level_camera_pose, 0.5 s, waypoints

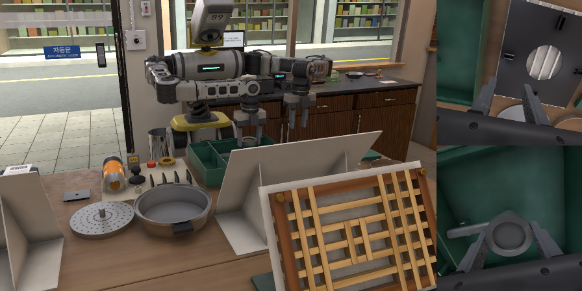R 112 472 1249, -1 100 0, 95 1 31, 63. L 300 419 1295, 0 100 0, 95 0 30, 40. Base. Camera 564, 0 36 93, 100 1 0
R528618562499600500595501531063 L575605574500600500595500530040 B500500500

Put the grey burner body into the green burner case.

R528619562500600500595500531056
